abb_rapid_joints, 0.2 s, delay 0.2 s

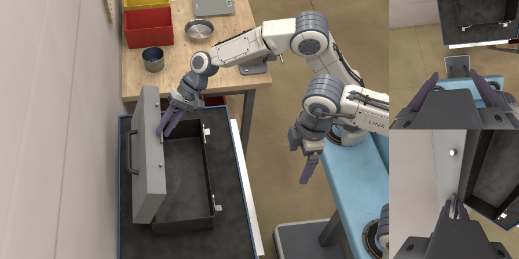R joints 15 27 97 56 38 27, 849 -206 334, 58 37 -73, -78 0 -62, 18. L joints -30 -7 96 0 92 30, 527 44 501, 0 0 -100, 0 -100 0, 80. Torso joints 930. Camera 798 488 1310, -4 -58 -82, -99 11 -3
T_ROB_R: MoveAbsJ [14.7,27.4,97.0,56.3,37.7,26.8], vmax, fine, tool0;
T_ROB_R: g_MoveTo 18.3;
T_ROB_L: MoveAbsJ [-29.7,-7.2,95.6,0.0,91.6,29.7], vmax, fine, tool0;
T_ROB_L: g_MoveTo 80.0;
Set_torso [930.0];

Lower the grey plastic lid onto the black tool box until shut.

T_ROB_R: MoveAbsJ [20.0,23.2,115.9,82.5,39.5,-8.3], vmax, fine, tool0;
